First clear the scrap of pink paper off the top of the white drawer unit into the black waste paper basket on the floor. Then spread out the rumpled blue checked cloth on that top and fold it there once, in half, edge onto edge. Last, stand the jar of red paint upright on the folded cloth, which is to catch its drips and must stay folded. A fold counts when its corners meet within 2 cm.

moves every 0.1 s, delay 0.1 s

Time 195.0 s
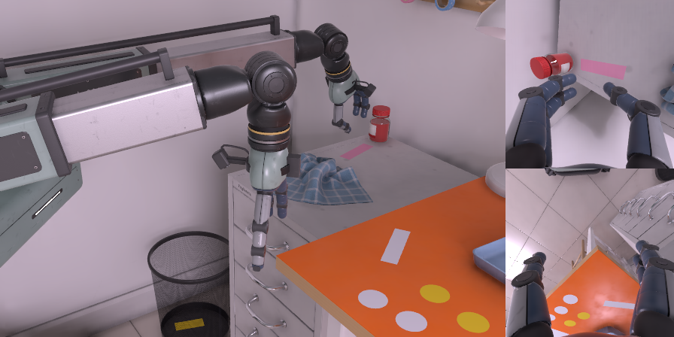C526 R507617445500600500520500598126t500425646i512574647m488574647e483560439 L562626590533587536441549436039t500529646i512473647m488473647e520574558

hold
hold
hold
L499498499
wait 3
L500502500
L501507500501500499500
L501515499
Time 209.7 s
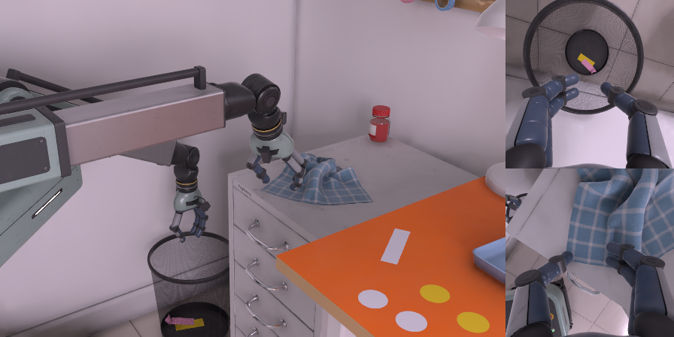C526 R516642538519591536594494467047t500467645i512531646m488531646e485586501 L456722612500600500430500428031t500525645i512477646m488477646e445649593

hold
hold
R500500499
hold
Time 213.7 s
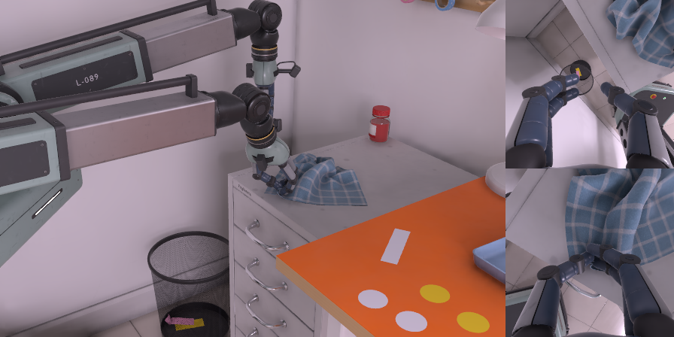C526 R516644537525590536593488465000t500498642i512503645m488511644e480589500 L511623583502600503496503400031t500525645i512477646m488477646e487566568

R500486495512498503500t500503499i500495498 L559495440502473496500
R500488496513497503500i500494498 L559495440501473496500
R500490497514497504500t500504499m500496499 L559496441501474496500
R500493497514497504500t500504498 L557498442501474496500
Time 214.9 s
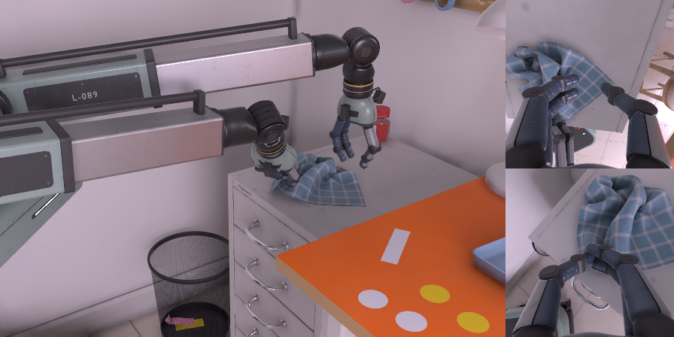C526 R516638536515576564595506470000t500498643i512503646m488511645e485590484 L556628537506599509563504423031t500525645i512477646m488477646e528569527

L506505493
hold
hold
L500499499
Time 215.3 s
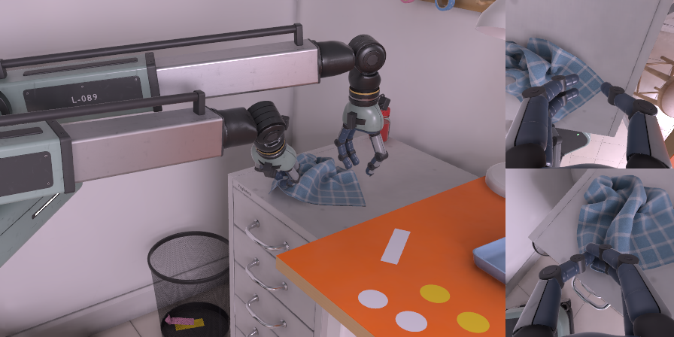C526 R516638536515575564595506470000t500498643i512503646m488511645e485591484 L558630534506599509567503425031t500525645i512477646m488477646e530571524

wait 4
R499499500
hold
hold
L499502498499502501500t500502500i500498500m500498500
R500499500501500500500 L497507496498504502500
R500499500502500500500 L494516494496507503500i500498500
R500499499503500501500 L492523492494509504500
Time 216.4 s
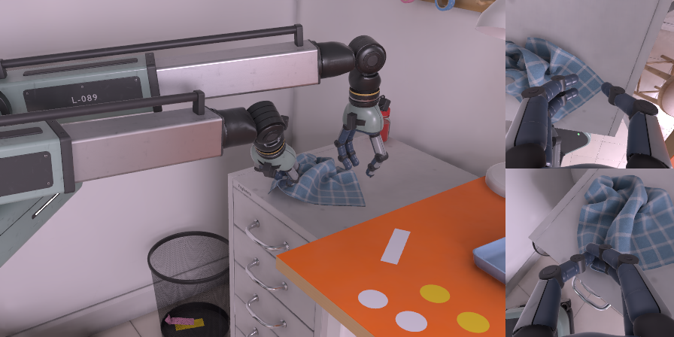C526 R515638537515575564595506470000t500498643i512503646m488511645e485591484 L558632534505600508565503424034t500526645i512476646m488475646e530573524

L492529492493509505500
L493530493494508504500
R500499499501500500500 L495527496496506503500
L497522497
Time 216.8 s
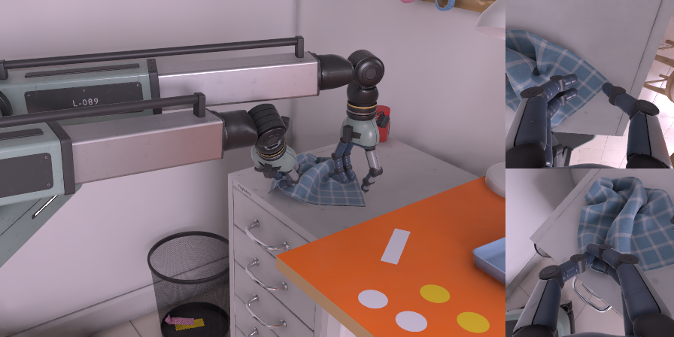C526 R516638536514574566595508470000t500498643i512503646m488511645e485591483 L556639532501600502558501419035t500526645i512475647m488475646e531579525

L499515499
L500509499
hold
hold
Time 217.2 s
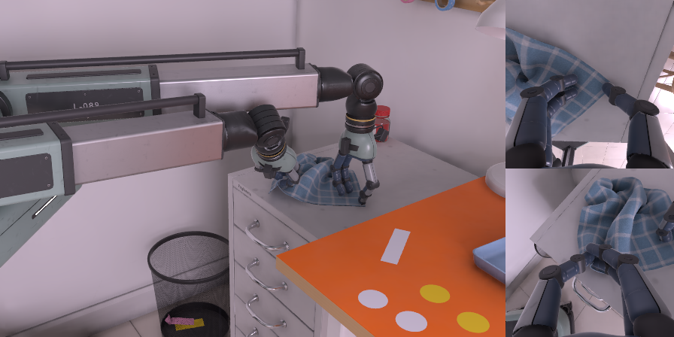C526 R516638536514574566595508470000t500498643i512503646m488511645e485592483 L555645531500600500555500417034t500526645i512475646m488475646e531584526

R500499500
hold
Lm500500501
hold
Lt500496501i500504501m500504501
Lt500496500i500504500m500505500
Lt500495500i500505500
Lt500495500i500505500m500505500
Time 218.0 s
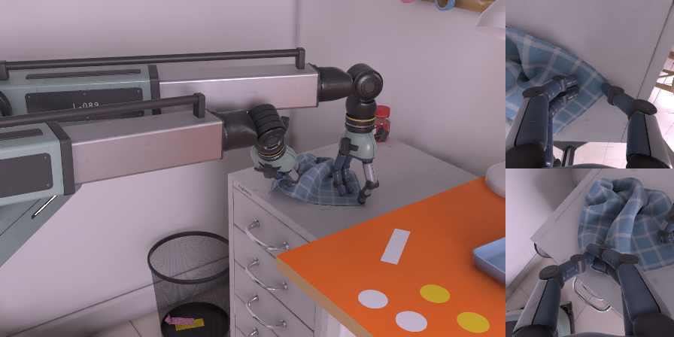C526 R516638536515574566595508470000t500498643i512503646m488511645e485592483 L555645531500600500555500417029t500524645i512478647m488478647e531584526

Lt500495500i500505500m500505500
Lt500495500i500505500
Lt500495500i500505500m500505500
Lt500496500i500505500m500505500
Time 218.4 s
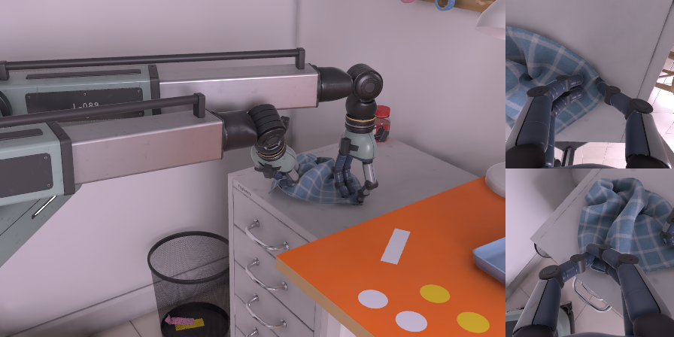C526 R516638536515574566595508470000t500498643i512503646m488511645e485592483 L555645531500600500555500417018t500518645i512483646m488483646e531584526

Lt500496500i500504500
Lt500496500i500504500m500504500
Li500504500m500504500
Lt500497500i500504500m500504500
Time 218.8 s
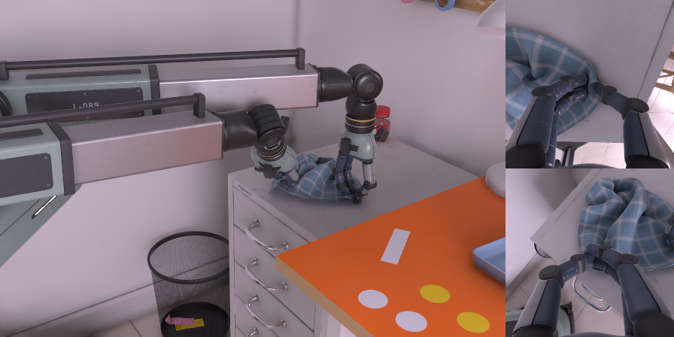C526 R516638536515574566595508470000t500498643i512503646m488511645e485592483 L555645531500600500555500417008t500513645i512488646m488488646e531584526

Lt500497501i500504501m500504501
L500501500t500497501i500504501m500504501
Lt500497500i500504500m500504500
Lt500495500i500505500m500505500
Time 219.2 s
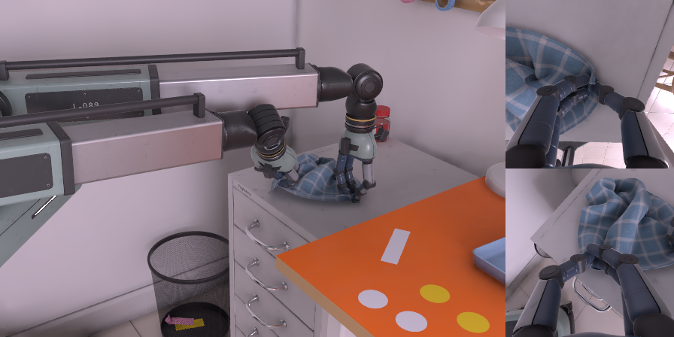C526 R516638536515574566595508470000t500498643i512503646m488511645e485592483 L555645531500600500555500417000t500510645i512492647m488492647e531584526

Lt500495500i500506500m500506500
L500502500
Lt500495498i500505498m500504498
R499499497498500500500 Lt500485493i500512494m500512494
R497499494496501501500 Lt500477487i500519490m500518490
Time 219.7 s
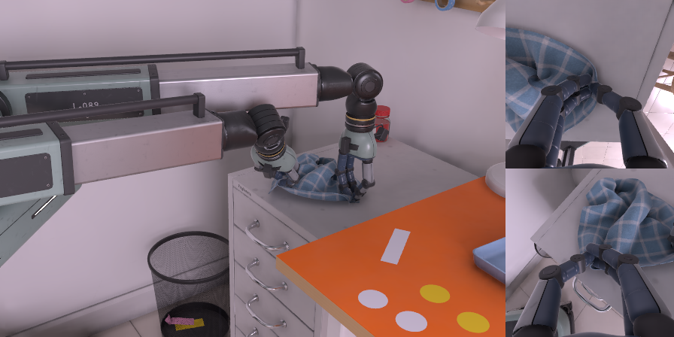C526 R515638536515574566595508470000t500498643i512503646m488511645e485592483 L555645531500600500555500417000t500508647i512495648m488495648e531584526

R494499490491502502500 L500499501498500499500t500475485i500521489m500520489
R491499486487504503500 L499494502495500498500
R490500483484505503500 L499487504490500496500t500476486
R490500482482506503500 L498481505485500494500
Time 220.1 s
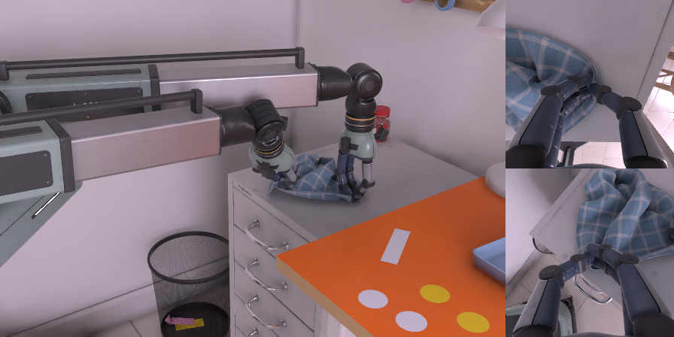C526 R514639533514580558594507467000t500498643i512503646m488511645e483588485 L555644532501600497555497417000t500507646i512495647m488496647e530583529

R494503484481506503500 L498480505481500493500
R498506489480506503500 L498483505478500492500
R503509495480506502500t500507496i500491496m500493497 L499486503478500492500
R506510500481506502500t500509495i500489495m500491497 L499489502478500492500
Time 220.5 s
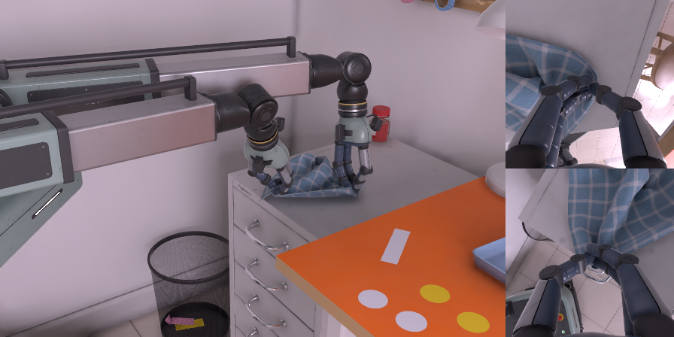C526 R512640528515589543592503461000t500498643i512503646m488511645e482585488 L555640532507598480555480419000t500507646i512495647m488496647e526580537

R507510501485505501500t500511494i500488494m500489496 L500491502482500493500
R506508502489504501500t500513493i500487493m500488495 L500494502487500495500
Rt500512494i500488494 L500496500492500497500
Rt500506498i500493497m500494498
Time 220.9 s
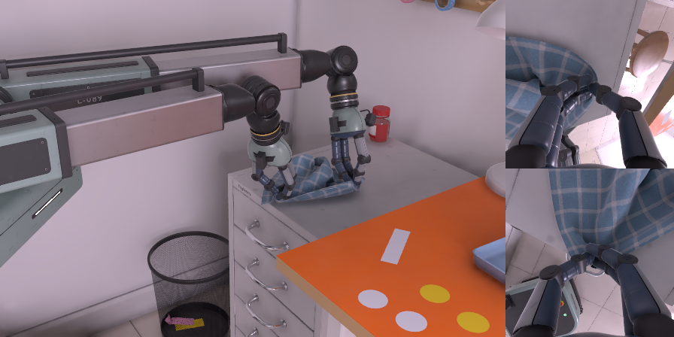C526 R514643528515595525590497456000t500499643i512502646m488511645e484585498 L555637533514591461552459425000t500507646i512495647m488496647e523581548

Rt500504498i500494497m500495498
Ri500493497m500494498
Rt500505498
hold
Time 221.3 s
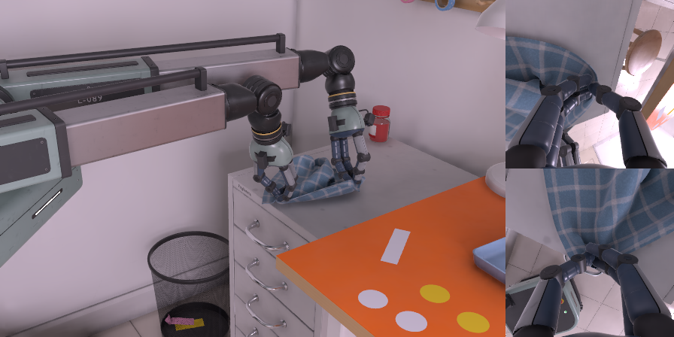C526 R514644528515596523589496455000t500498643i512502646m488511646e485585499 L555636533516589458552456426000t500507646i512495647m488496647e522582549

hold
L500498500
hold
hold
hold
hold
L500499499
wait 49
Rt500502498i500495497m500496498 L498499499
Rt500489501i500508500m500505500 L497500499
Rt500475503i500520501m500516501 L494501500
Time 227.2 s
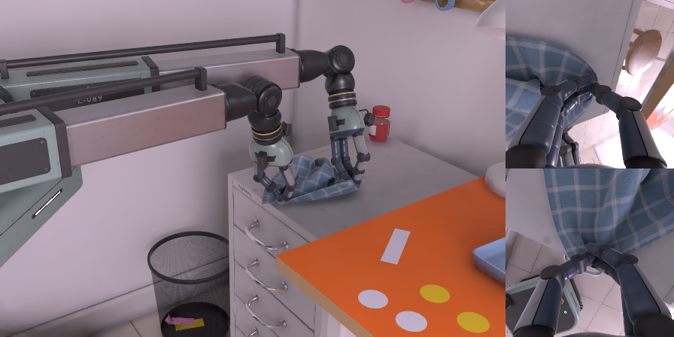C526 R514644528515596523589496455000t500498643i512503646m488511646e485585499 L555636533516589458552456426000t500507646i512495647m488496647e522582549

Rt500477503i500525501m500520501 L491502500
Rt500478502i500522501 L489503501
Rt500488500 L488503501
R501498500m500503500 L490503501
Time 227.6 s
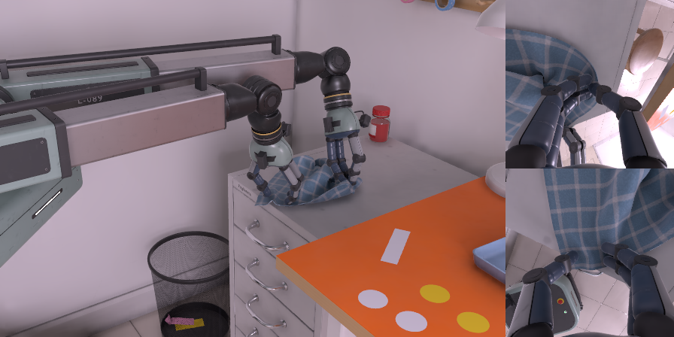C526 R514644528515596523589496455038t500472646i512527647m488529647e485585499 L552637533516589458552456427000t500507646i512495647m488496647e520583549

R501498501 L493502500m500519490
R502497502499500499500
R502497502
R502497503
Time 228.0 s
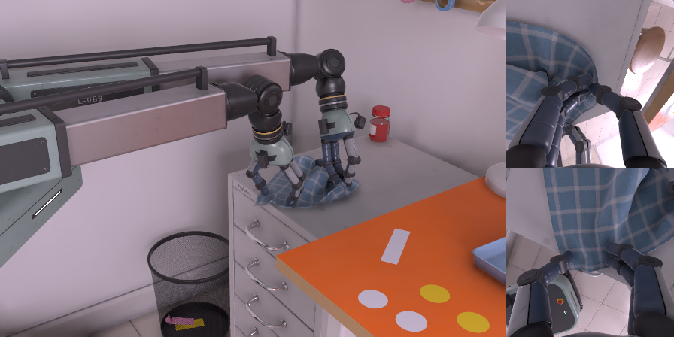C526 R515644529516596522589496455045t500468646i512530647m488531647e485584500 L550638533516589458552456427000t500507646i512495647m488496647e517584550

R502497502500499500500
R502497502500499500500
R502497502
R502497502
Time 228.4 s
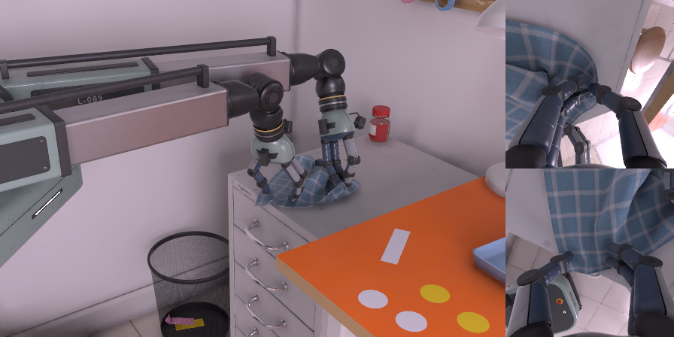C526 R516643530516596522590495456045t500468646i512530647m488531647e486584501 L550638533516589458552456427000t500507645i512495647m488496647e517584550

hold
hold
hold
hold
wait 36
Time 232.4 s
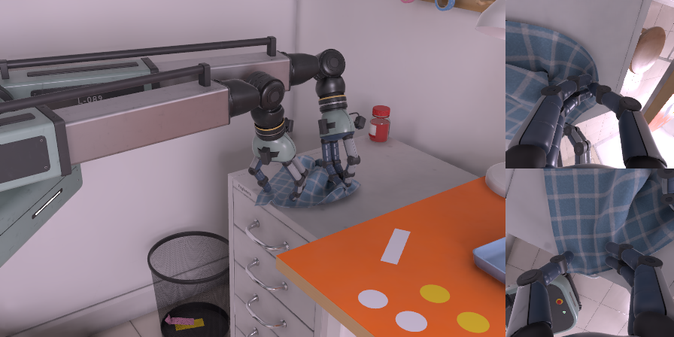C526 R516643530516596522590495456045t500468646i512530647m488531647e486584502 L550638533516589458552456427000t500506645i512495647m488496647e517584550

hold
hold
hold
hold
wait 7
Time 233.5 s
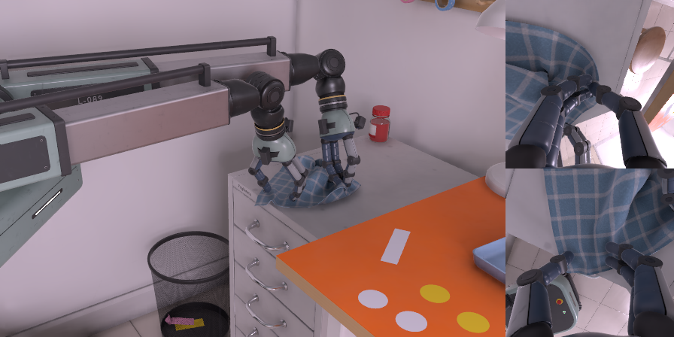C526 R516643530516596522590495456045t500468646i512530647m488531647e486584502 L550638533516589458552456427000t500506645i512496647m488496647e517584550

hold
hold
hold
hold
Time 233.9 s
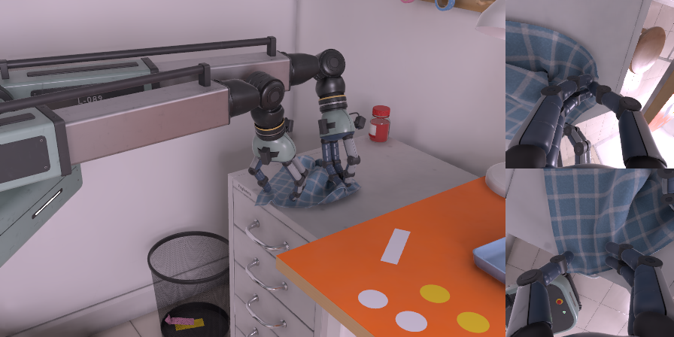C526 R516643530516596522590495456045t500468646i512530647m488531647e486584502 L550638533516589458552456427000t500506645i512496647m488496647e517584550

hold
hold
hold
R499500499499500500500
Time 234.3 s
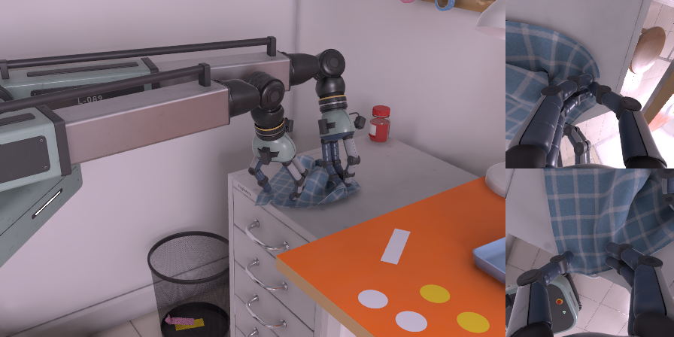C526 R516643530516596522590495456045t500468646i512530647m488531647e486584502 L550638533516589458552456427000t500506645i512496647m488496647e517584550

R498502499
R497504499499499500500
R496506499499499500500
R497506499
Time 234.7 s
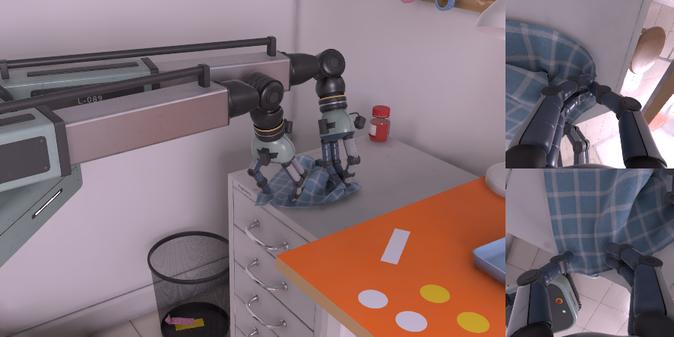C526 R516644530516597521590495457045t500468646i512530647m488531647e486584502 L550638533516589458552456427000t500506645i512496647m488496647e517584550

R498504499499500500500
hold
R500502499
hold
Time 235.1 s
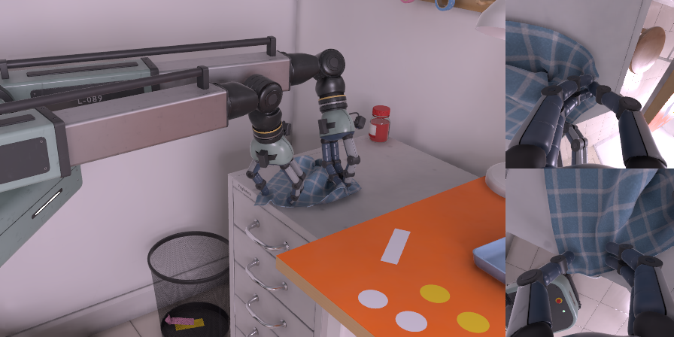C526 R515645530515597521590495457044t500469645i512530647m488531647e486585502 L550638533516589458552456427000t500506645i512496647m488496647e517584550

hold
hold
hold
hold
Rt500498500
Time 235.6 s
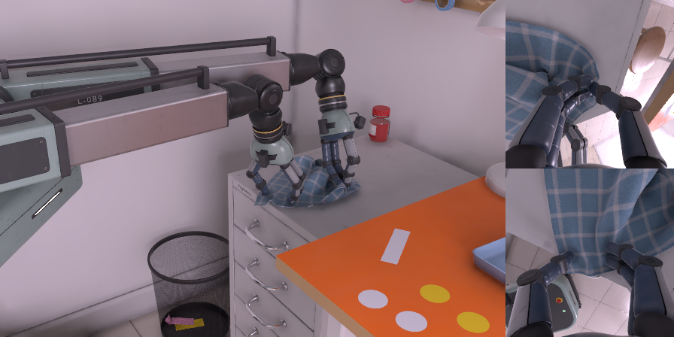C526 R515645530515597520590495457044t500469645i512530647m488531647e486585503 L550638533516589458552456427000t500506645i512497647m488496647e517584550

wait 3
Rm500501500
hold
Rt500498501
hold
R500502499500500500500
hold
R500502499500500501500t500498501
hold
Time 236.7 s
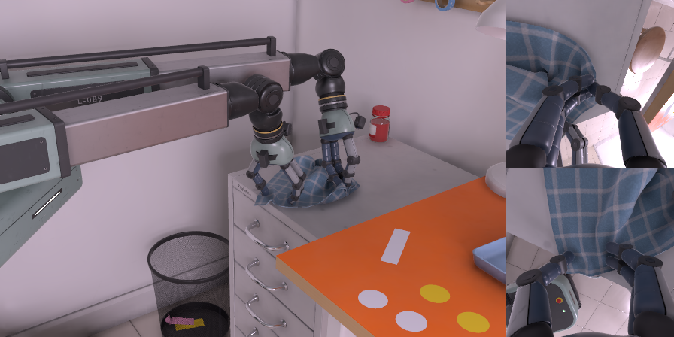C526 R515645530515597521590495457045t500468645i512530647m488531646e486585502 L550638533516589458552456427000t500505645i512498646m488496647e517584550

hold
hold
Rt500504500i500494499m500496500
R499502499500500499500t500505500
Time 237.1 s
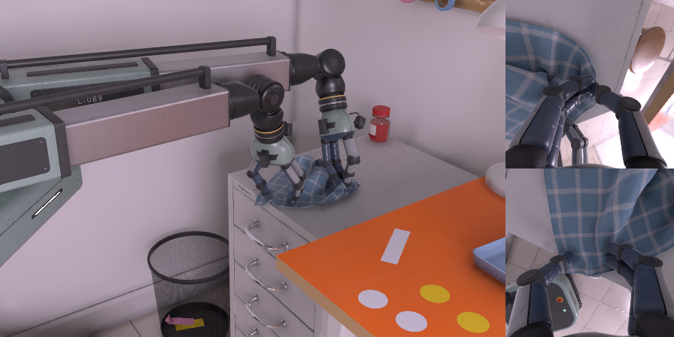C526 R515645530514597521590496457044t500468646i512530647m488531646e486585502 L550638533516589458552456427000t500505645i512498646m488496647e517584550

hold
Rt500505500i500495500m500496500
R501502498499500499500t500505500i500496500m500496500
Rt500506500i500496500m500496500
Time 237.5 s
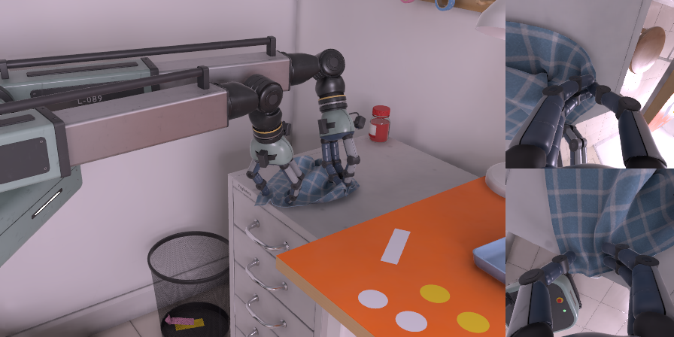C526 R515645530515597521590496457037t500471646i512524646m488527646e486585502 L550638533516589458552456427000t500505645i512498646m488496647e517584550

R501502498499500498500i500495500m500496500
Rt500506499m500496500
R501503498499500498500t500506499i500496500m500496500
R501503498499501498500t500506500i500495500m500496500
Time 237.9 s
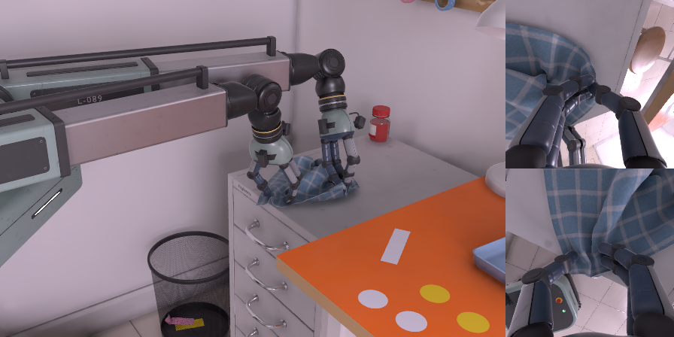C526 R515645530516597520590495457028t500475646i512519646m488523646e485585503 L550638533516589458552456427000t500505645i512498646m488496647e517584550

R500502498499501497500m500496500
Rt500504500i500495500m500496500
R501503498499500498500t500505500i500495500m500496500
Rt500505500i500495500m500496500
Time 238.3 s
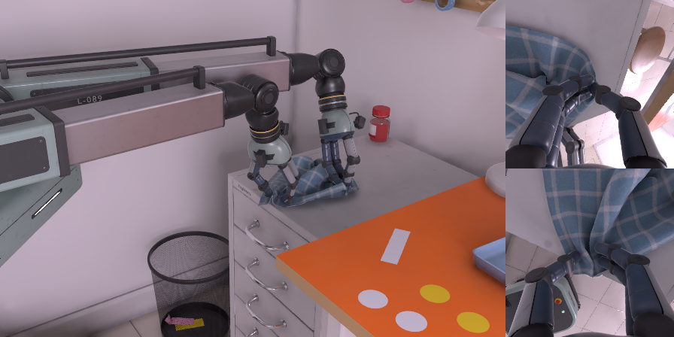C526 R514645530517596520590493456020t500479646i512514647m488518646e484585503 L550638533516589458552456427000t500505645i512498646m488496647e517584550

Rt500505500i500495500m500496500
R501503498499500499500t500505500i500495500m500496500
Rt500505500i500495500m500496500
Rt500505500i500495500m500496500
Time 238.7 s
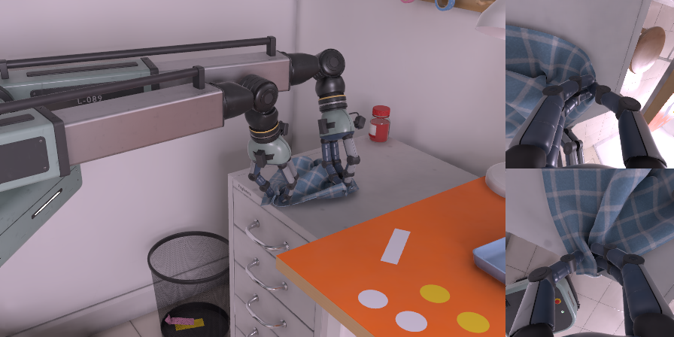C526 R514645530518597519590492457011t500483645i512509647m488514646e484585503 L550638533516589458552456427000t500505645i512498646m488496647e517584550

Rt500505500i500495500m500496500
Rt500505500i500495500m500496500
Rt500505500i500494499m500496500
R500502499t500505500i500495499m500501500
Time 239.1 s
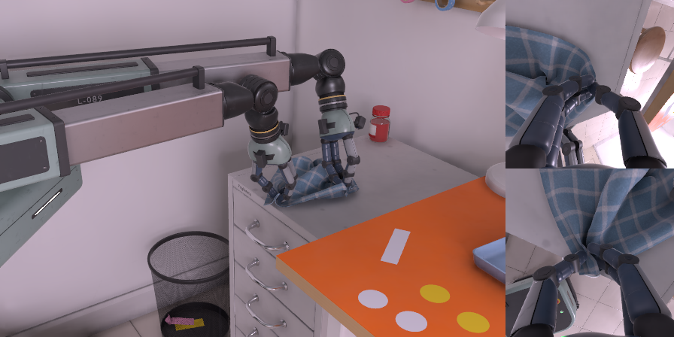C526 R515645530519596519590491457001t500489645i512504647m488511646e484585503 L550638533516589458552456427000t500505645i512498646m488496647e517584550

R500499499t500505500
R500495499t500506500
R501488499t500502499i500497499
R502481499t500510495i500490495m500493498
R501480499t500516491i500484492m500487495
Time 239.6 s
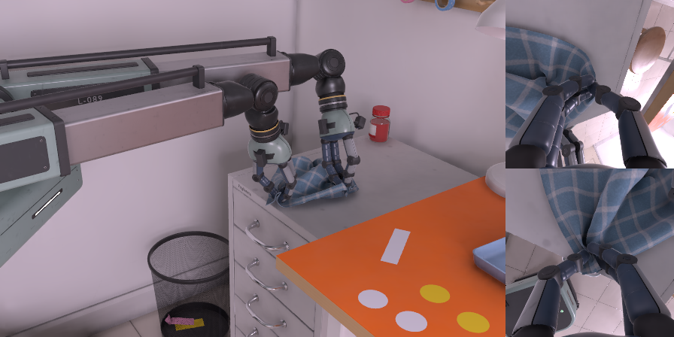C526 R515644530518597518590491457000t500492647i512505648m488512646e484584503 L550638533516589458552456427000t500505645i512498646m488496647e517584550

R501483499t500512494i500487494m500491497
L499499499
hold
R500497499
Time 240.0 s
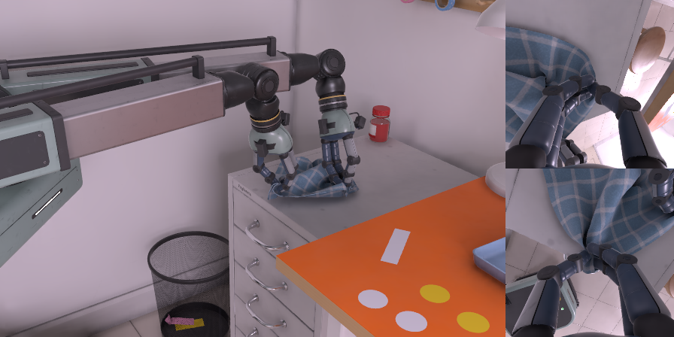C526 R515639530518597519590491457000t500492645i512504648m488507645e484580503 L550638533516589458552456427000t500505645i512498646m488496647e517584550

R500498499
hold
hold
hold
hold
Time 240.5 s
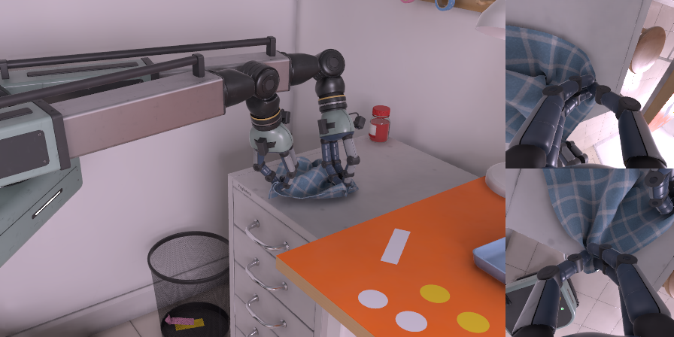C526 R515638530518597519590491457000t500493645i512504648m488507645e484580503 L550638533516589458552456427000t500505645i512498646m488496647e517584549

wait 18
R500495500 L500494501
R500489501500499499500 L500489502501499500500
R499479502501497498500 L500479505501498500500
R499470504501495498500 L499470507502496501500
R498458506502492497500 L499457512503494501500
